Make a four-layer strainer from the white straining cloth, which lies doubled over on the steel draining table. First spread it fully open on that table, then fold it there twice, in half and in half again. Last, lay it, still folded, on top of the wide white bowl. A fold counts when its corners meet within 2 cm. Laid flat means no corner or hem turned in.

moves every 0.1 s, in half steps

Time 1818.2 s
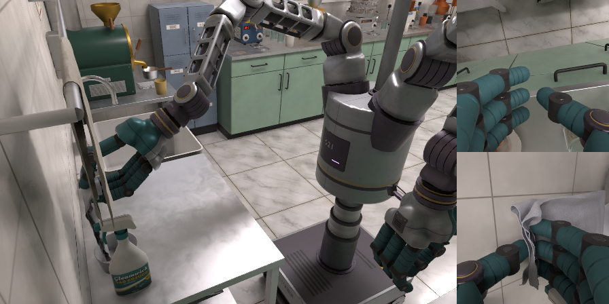C531 R410631427423554465548584524002t500483731i537510734m500514734r463510733e514533551 L612672391500600500596500526010t500521732i537483735m500483734r463482734e663490422

R484498491497500503500
R482500493497500503500
R484502494497500503500
R485502495497500503500
R488500495
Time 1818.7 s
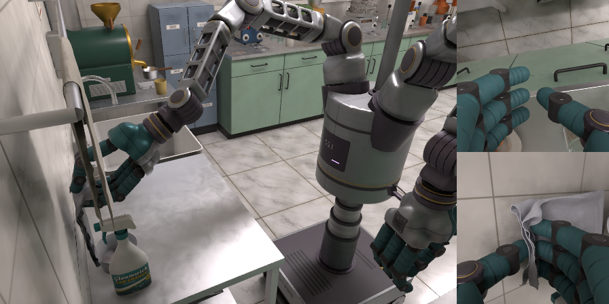C531 R405632424422552464547585522002t500483731i537510734m500514734r463510733e514538548 L612672391500600500596500526010t500521732i537483735m500483734r463482734e663489422

R490502496499500504500
R493502499
R496500502497500503500
hold
hold
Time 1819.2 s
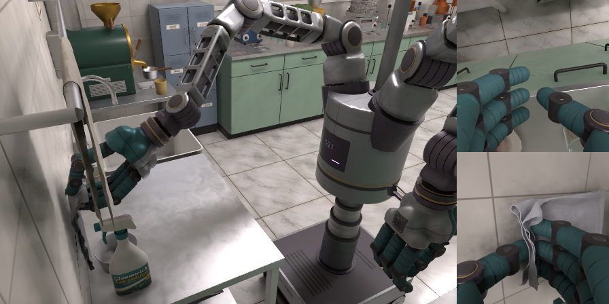C531 R403633423421550464545586522002t500483731i537510734m500514734r463510733e514541546 L612672391500600500596500526010t500521732i537483735m500483734r463482734e663490422

hold
hold
hold
hold
hold
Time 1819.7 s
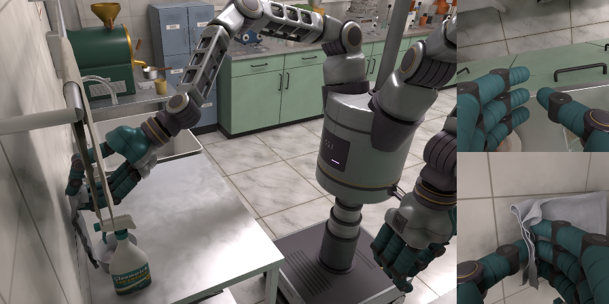C531 R403633423421550464545587521002t500483731i537510734m500514734r463510733e514541546 L612672391500600500596500526010t500521732i537483735m500483734r463482734e663490422

hold
hold
hold
hold
hold
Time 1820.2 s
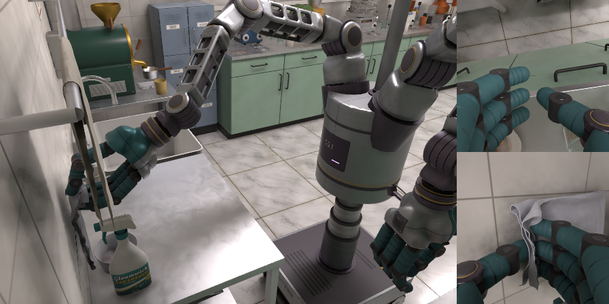C531 R403633423421550464545587521002t500483731i537510734m500514734r463510733e514541546 L612672391500600500596500526010t500521732i537483735m500483734r463482734e663490422

hold
hold
R499498504500504500500
R497500503500508500500
R499504502500508500500
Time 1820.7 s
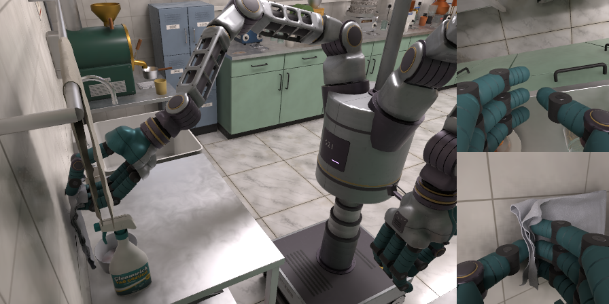C531 R402634423420550466546587520002t500483731i537510734m500514734r463510733e514541545 L612672391500600500596500526010t500521732i537483735m500483734r463482734e663490422

R500506503500508500500
R499506504
R500506503
R502510504
R503512503
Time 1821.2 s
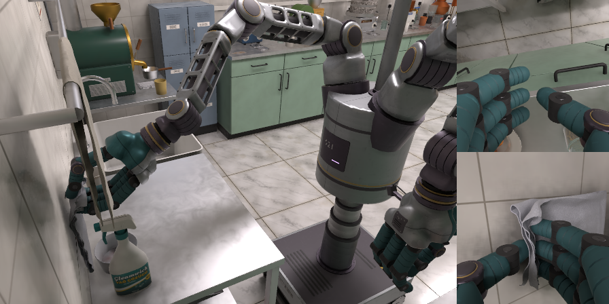C531 R402637423419550469547586519002t500483731i537510734m500514734r463510733e515544542 L612672391500600500596500526010t500521732i537483735m500483734r463482734e663489422

R503514503
R502514504
R502516504
R502518504
R502520504
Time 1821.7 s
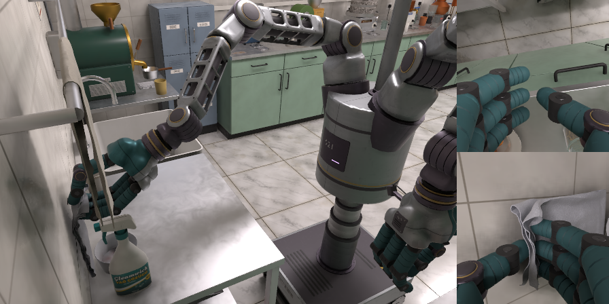C531 R402642423419550469547586519002t500483731i537510734m500514734r463510733e514547542 L612672391500600500596500526010t500521732i537483735m500483734r463482734e663490422

R502522504
R503524503
R503524503
R500512503
R502502504
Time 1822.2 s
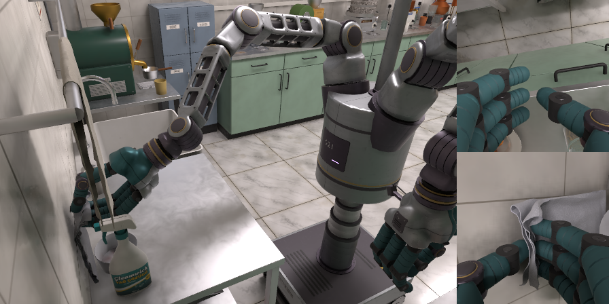C531 R402649423419550469547586519002t500483731i537510734m500514734r463510733e514552540 L612672391500600500596500526010t500521732i537483735m500483734r463482734e663490422

hold
hold
hold
hold
hold
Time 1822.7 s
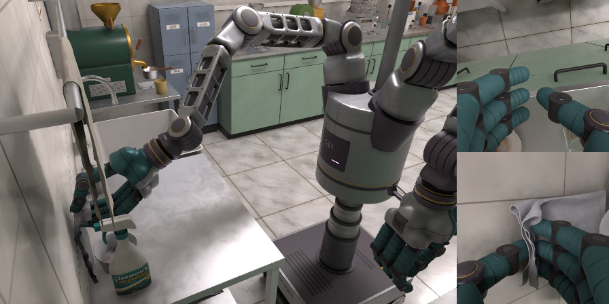C531 R402648423419550469547586519002t500483731i537510734m500514734r463510733e514552541 L612672391500600500596500526010t500521732i537483735m500483734r463482734e663490422

hold
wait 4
R506498505
R509500508
R513500509
R512500510499498502500
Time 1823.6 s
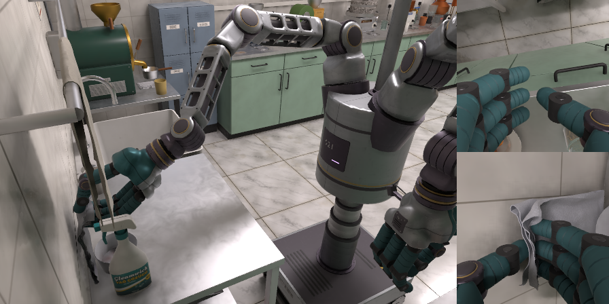C531 R404649424419550468546587519002t500483731i537510734m500514734r463510733e513551541 L612672391500600500596500526010t500521732i537483735m500483734r463482734e663490422

R515500510
R515500513500498500500
R518500513
R519500514
R525502514499498502500
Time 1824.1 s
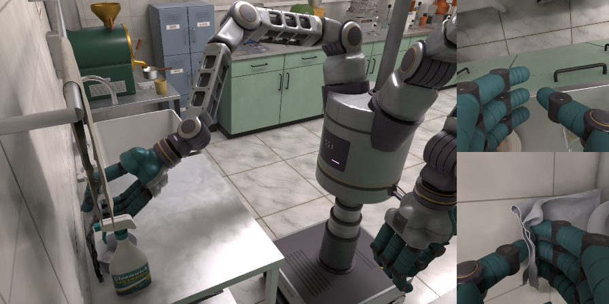C531 R408650426420549467545587519002t500483731i537510734m500514734r463510733e512549544 L612672391500600500596500526010t500521732i537483735m500483734r463482734e663490422

R525502514
R524504515
R524502515
R524504515500498500500
R524506515
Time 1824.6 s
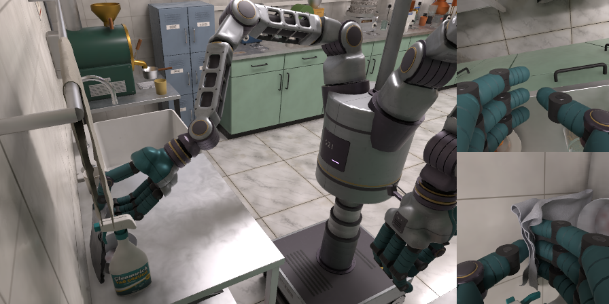C531 R415652429420548465544588520002t500483731i537510734m500514734r463510733e511546548 L612672391500600500596500526010t500521732i537483735m500483734r463482734e663490422

R525508517500498503500
R527510515
R525510517
R524510515499498502500
R527512515499498502500
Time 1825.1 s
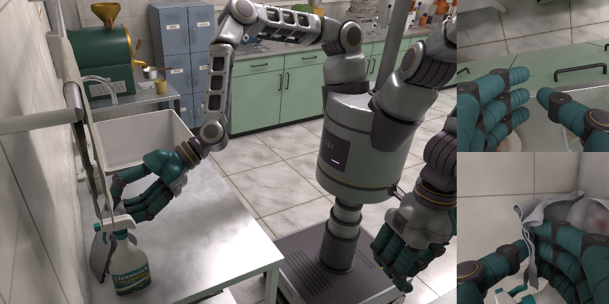C531 R421656433419547464542588520002t500483731i537510734m500514734r463510733e510546551 L612672391500600500596500526010t500521732i537483735m500483734r463482734e663490422

R524512515499498502500
R522512514499498502500
R519512514499498502500e498510496
R519512511
R521512510500500503500
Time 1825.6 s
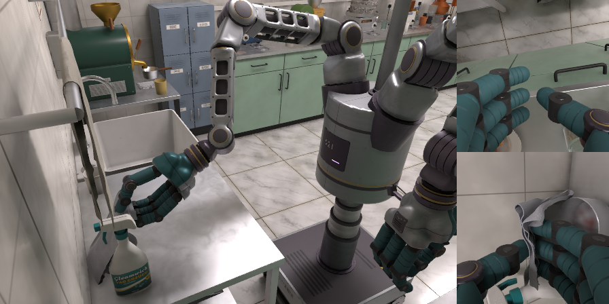C531 R427660435419545462541589520002t500483731i537510734m500514734r463510733e509547552 L612672391500600500596500526010t500521732i537483735m500483734r463482734e663490422

R519514511499500504500
R516516512
R515516510497500503500
R513514509
R509510505
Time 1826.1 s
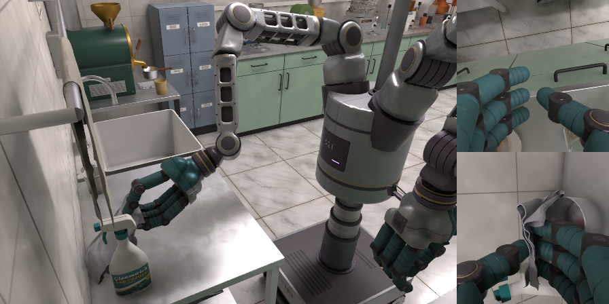C531 R431665437418543461538591519002t500483731i537510734m500514734r463510733e508550552 L612672391500600500596500526010t500521732i537483735m500483734r463482734e663490422

hold
hold
R502494504
hold
hold
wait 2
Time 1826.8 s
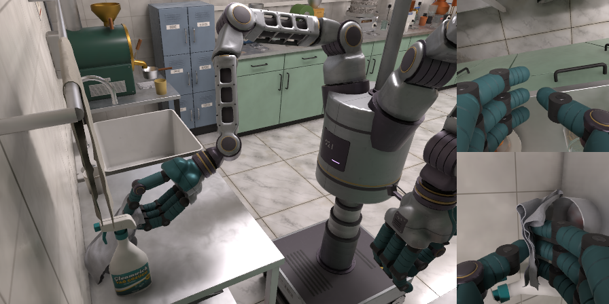C531 R431665437418543462538590519002t500483731i537510734m500514734r463510733e508551552 L612672391500600500596500526010t500521732i537483735m500483734r463482734e663490422

R508504507
R513514509499500502500
R516520512
R515520510500500503500
R515520510499500504500
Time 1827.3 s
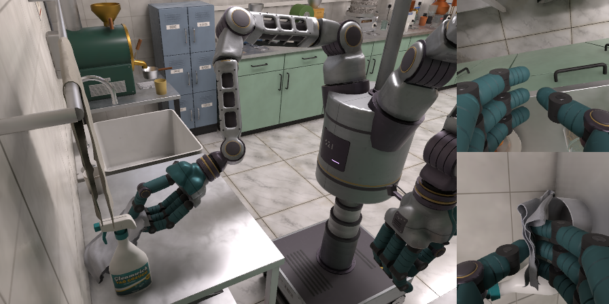C531 R434669439418541462537591519002t500483731i537510734m500514734r463510733e508553552 L612672391500600500596500526010t500521732i537483735m500483734r463482734e663490422

R516520509
R513520509
R512520508497500503500
R513524509
R513524509497500503500
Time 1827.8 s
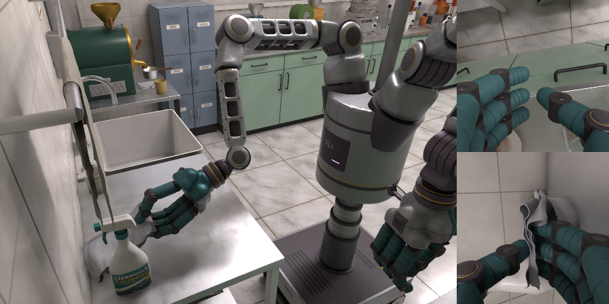C531 R437676441417539461535592517002t500483731i537510734m500514734r463510733e507560551 L612672391500600500596500526010t500521732i537483735m500483734r463482734e663490422

R510520506
R510522506500500503500
R508516507e503522487
R508516507e505516485
R506516505
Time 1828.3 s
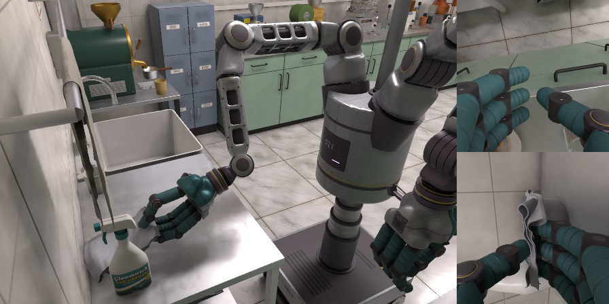C531 R439682442416537461533593517002t500483731i537510734m500514734r463510733e507565550 L612672391500600500596500526010t500521732i537483735m500483734r463482734e663489422

R506516505
R506512505
R505510504
R505510504
R505510504
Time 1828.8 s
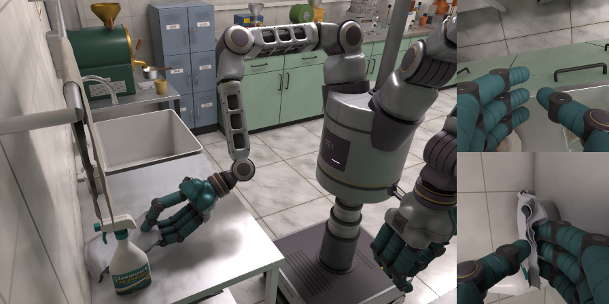C531 R440686442416537461533593517002t500483731i537510734m500514734r463510733e508568549 L612672391500600500596500526010t500521732i537483735m500483734r463482734e663489422

R503506503
hold
hold
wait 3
R503498505
R506498505
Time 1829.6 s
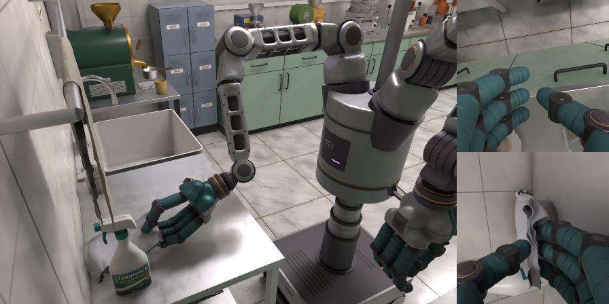C531 R440687442416538461534593517002t500483731i537510734m500514734r463510733e508569549 L612672391500600500596500526010t500521732i537483735m500483734r463482734e663489422

R508500507
R508500507
R508500507
R508500507
R508500507
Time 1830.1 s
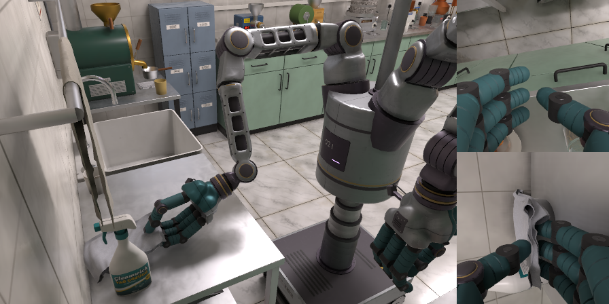C531 R442688443416538461533593517002t500483731i537510734m500514734r463510733e507569549 L612672391500600500596500526010t500521732i537483735m500483734r463482734e663489422

R506500505
R507500504
R509500505
R509500505
R508500507
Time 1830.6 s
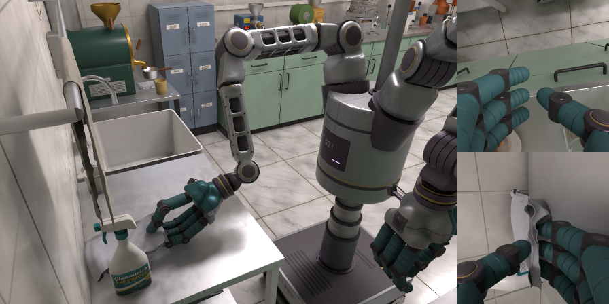C531 R444689444416538461533593517002t500483731i537510734m500514734r463510733e507570549 L612672391500600500596500526010t500521732i537483735m500483734r463482734e663489422

hold
hold
hold
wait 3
R500500503500500497500
R500504503501500496500
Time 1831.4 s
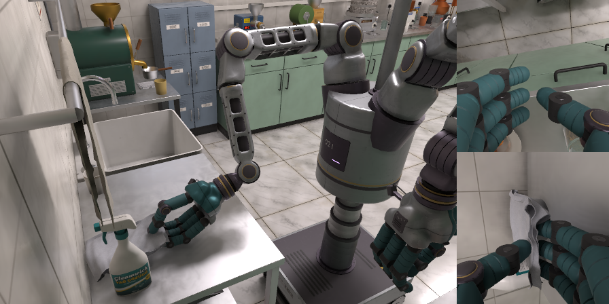C531 R444690444416538461534592517002t500483731i537510734m500514734r463510733e507570549 L612672391500600500596500526010t500521732i537483735m500483734r463482734e663489422

R499506502502500494500
R499506502502500494500
R499504502502500494500
R499504502502500494500
R499504502502500494500
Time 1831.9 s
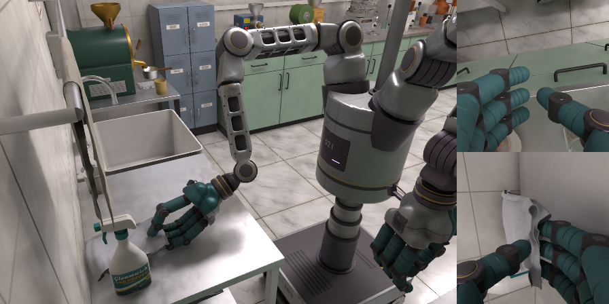C531 R444693444418543462539590519002t500483731i537510734m500514734r463510733e507570549 L612672391500600500596500526010t500521732i537483735m500483734r463482734e663489422

R497504503502500494500
R497504503502500494500
R496504502502500494500
R497504500502500494500
R497504500502500494500
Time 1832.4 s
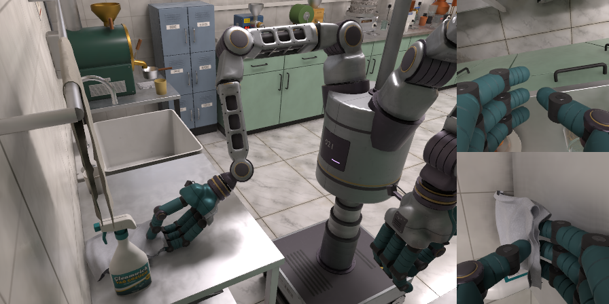C531 R443695443420548463543588521002t500483731i537510734m500514734r463510733e507569549 L612672391500600500596500526010t500521732i537483735m500483734r463482734e663489422

R499500502501500496500
hold
hold
hold
hold
R500494503
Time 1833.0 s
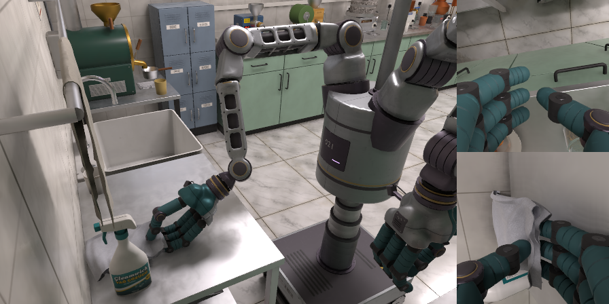C531 R442696443421550463545587522002t500483731i537510734m500514734r463510733e507568550 L612672391500600500596500526010t500521732i537483735m500483734r463482734e663489422

R500492503t500500501i500504500m500500499r500503501
R499490502t500496501i500508501m500504500r500508501
R499490502
R499490502t500492501i500509501m500508501r500509501
R499490502t500497500i500503500m500503500r500504500
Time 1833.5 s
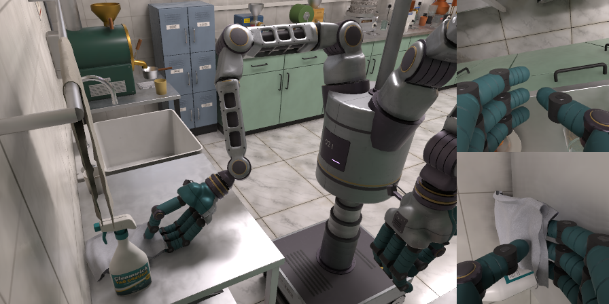C531 R442694443421550463545587522014t500478732i537519735m500520734r463519735e507567550 L612672391500600500596500526010t500521732i537483735m500483734r463482734e663489422

R499492502t500494500i500506500m500506500r500506500
R499492502t500498500i500503500m500502500r500502500
R499490502t500494500i500507500m500506500r500506500
R497490500t500497500i500503500m500503500r500503500
R499492502t500493500i500506500m500506500r500507500
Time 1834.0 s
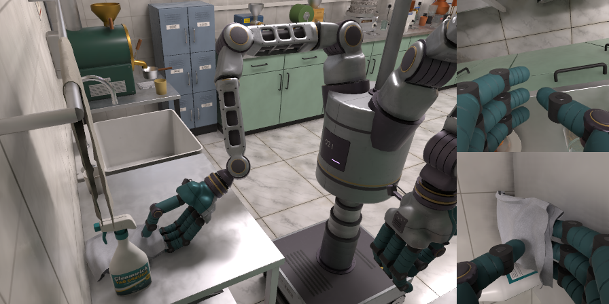C531 R441693443421550463545587522025t500472732i537525735m500525734r463525734e507567550 L612672391500600500596500526010t500521732i537483735m500483734r463482734e663489422

R499492502t500497500i500502500m500502500r500503500
R499492502501500498500t500494500i500506500m500506500r500506500
R497492500t500497500i500502500m500503500r500502500
R497492500t500494500i500506500m500506500r500506500
R497492500t500497500i500502500m500502500r500502500
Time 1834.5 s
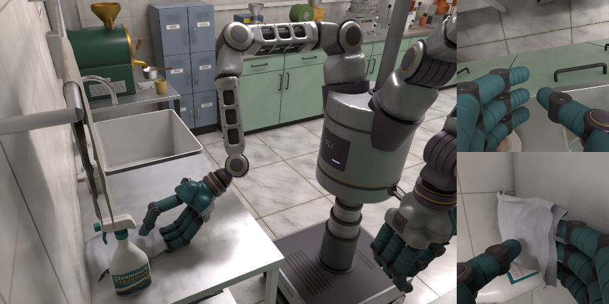C531 R440692442422551464546586522038t500466732i537532735m500532734r463532735e507566550 L612672391500600500596500526010t500521732i537483735m500483734r463482734e663489422

Rt500494500i500506500m500506500r500506500
R497494500501500498500t500498500i500502500m500502500r500502500
Rt500494500i500506500m500506500r500506500
R497492500t500498500i500502500m500502500r500502500
R499494502500500497500t500494500i500506500m500506500r500506500
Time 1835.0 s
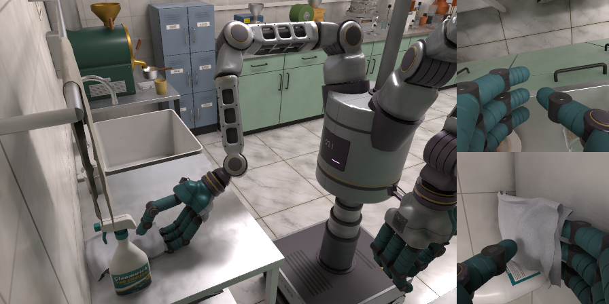C531 R439691442422552464546586523049t500460732i537537735m500537734r463537735e507565550 L612672391500600500596500526010t500521732i537483735m500483734r463482734e663489422

R497494500t500498500i500502500m500502500r500502500
R497494500t500493500i500506500m500506500r500506500
R499496502t500498500i500502500m500502500r500502500
R499494502501500498500t500493500i500507500m500507500r500506500
R497494500t500498500i500502500m500502500r500502500
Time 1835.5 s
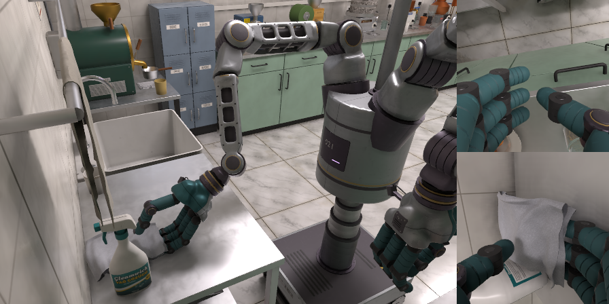C531 R439691441423553465548585523062t500454732i537544735m500544735r463544735e507564550 L612672391500600500596500526010t500521732i537483735m500483734r463482734e663489422

R497492500t500493500i500506500m500507500r500506500
R496494502t500498500i500501500m500502500r500502500
R496494502500500497500t500493500i500506500m500506500r500507500
R497494500t500498500i500502500m500501500r500502500
R499492502t500493500i500507500m500506500r500507500
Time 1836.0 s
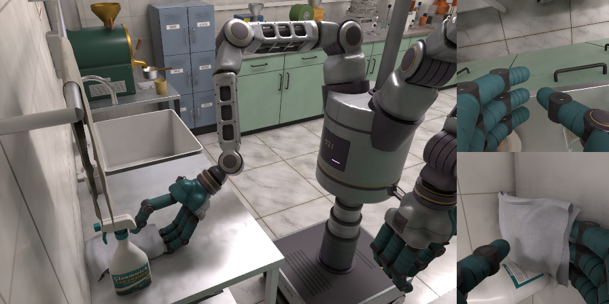C531 R437691441424554465549584523073t500448732i537549735m500549735r463550735e507563550 L612672391500600500596500526010t500521732i537483735m500483734r463482734e663489422

R499492502t500498500i500502500m500502500r500501500
R499492502t500493500i500507500m500507500r500507500
R497492500r500505500
R499494502
hold
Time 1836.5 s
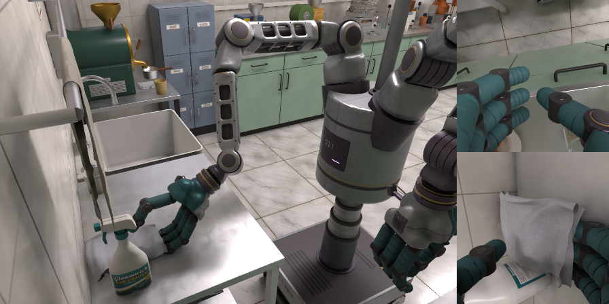C531 R437690441424554465549584523087t500441732i537556735m500556735r463557735e507563550 L612672391500600500596500526010t500521732i537483735m500483734r463482734e663489422

hold
hold
R503496503500496500500
R505496504500494500500
R505496507500494500500
R506496505500492500500
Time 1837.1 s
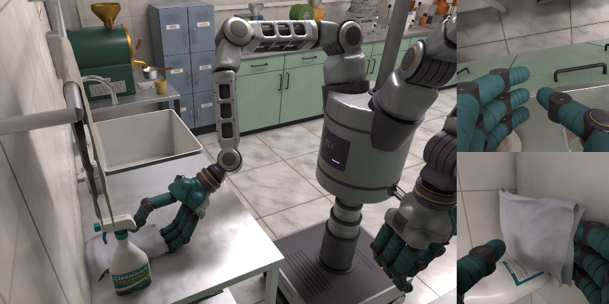C531 R438690441425554462548584526087t500441732i537557735m500556735r463557735e507562552 L612672391500600500596500526010t500521732i537483735m500483734r463482734e663489422

R506496505500492500500e499496504
R506496505500492500500
R506498505500492500500
R505498507500494500500
R505498507498494499500
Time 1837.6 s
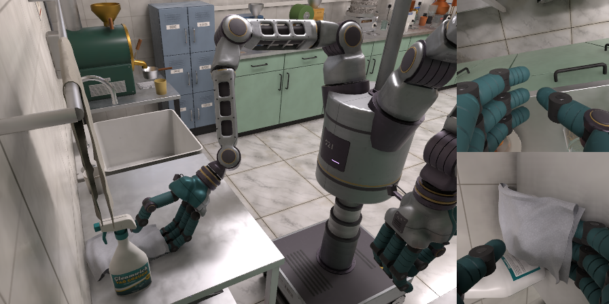C531 R439690441428554457546584529087t500441732i537557735m500556735r463557735e506560554 L612672391500600500596500526010t500521732i537483735m500483734r463482734e663490422

R506496502500492500500
R505496504500492500500
R506496505500492500500
R505496507498492499500
R506496505500492500500
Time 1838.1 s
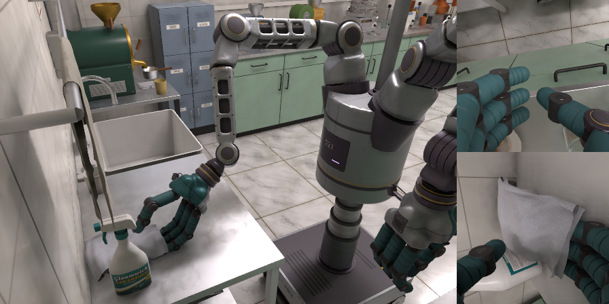C531 R440690442431555452544584532087t500441732i537557735m500556735r463557735e505560558 L612672391500600500596500526010t500521732i537483735m500483734r463482734e663490422

R506496505500494500500
R507496504500494500500
hold
hold
hold
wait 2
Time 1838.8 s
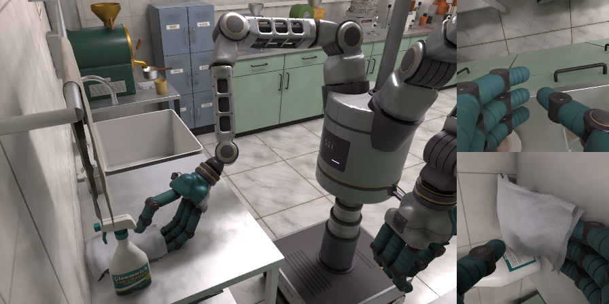C531 R441690442433555450543584534087t500441732i537557735m500556735r463557735e504559560 L612672391500600500596500526010t500521732i537483735m500483734r463482734e663490422

R505498504
R506498505
R508498507
R506496505
R506496505
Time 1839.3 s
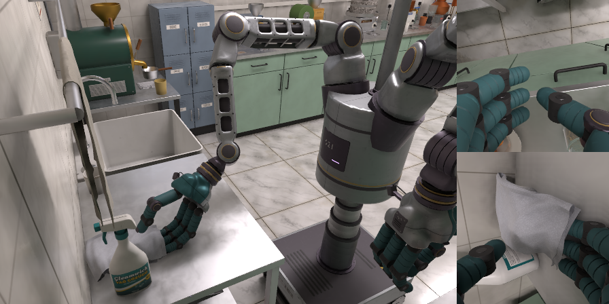C531 R443690442433555450543584534087t500441732i537557735m500556735r463557735e504559561 L612672391500600500596500526010t500521732i537483735m500483734r463482734e663490422

R506496505
R508496507
R508496507
R509496505
R507496504
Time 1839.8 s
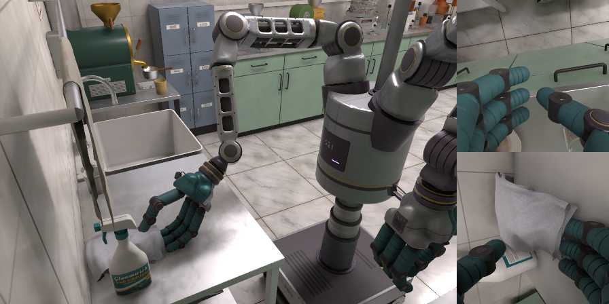C531 R444690443433555450543584534087t500441732i537557735m500556735r463557735e504559561 L612672391500600500596500526010t500521732i537483735m500483734r463482734e663490422

R506496505
R508496507
R508494507
R508494507
R509496508
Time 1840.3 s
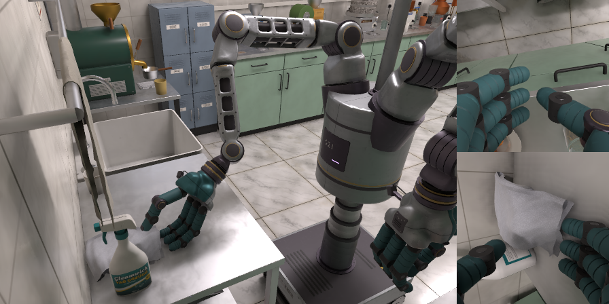C531 R446690444433555450543584534087t500441732i537557735m500556735r463557735e504558562 L612672391500600500596500526010t500521732i537483735m500483734r463482734e663490422

R510498506
R510496506
R510496506
R512496508
R515496507
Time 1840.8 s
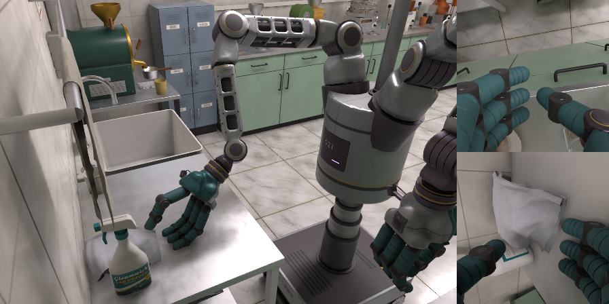C531 R449690445433555450543584534087t500441732i537557735m500556735r463557735e504558562 L612672391500600500596500526010t500521732i537483735m500483734r463482734e663490422

R516496509
R513496509
R509498508
R505498504
hold
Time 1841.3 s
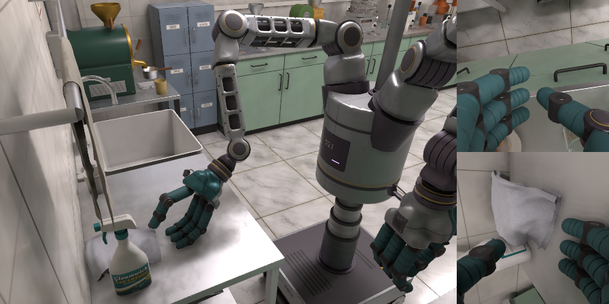C531 R451690447433555450543584534087t500441732i537557735m500556735r463557735e503558563 L612672391500600500596500526010t500521732i537483735m500483734r463482734e663490422

hold
R509490511
R517484520e500484506
R520480526
R519482524
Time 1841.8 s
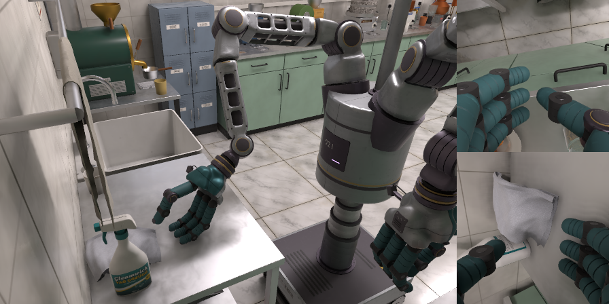C531 R454688450433555450543584534087t500441732i537557735m500556735r463557735e503555565 L612672391500600500596500526010t500521732i537483735m500483734r463482734e663490422

R517484523
R517482523
R519482524
R519482524
R519484524
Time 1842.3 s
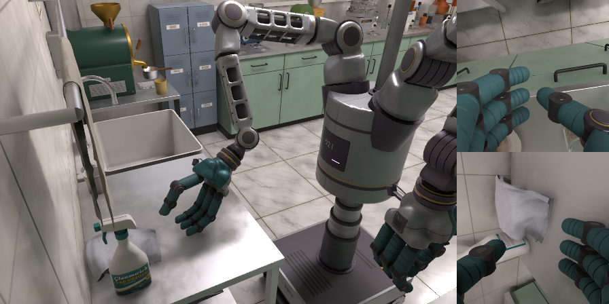C531 R459684456433555450543584534087t500441732i537557735m500556735r463557735e503551569 L612672391500600500596500526010t500521732i537483735m500483734r463482734e663490422

R517484523
R511488515
hold
hold
hold
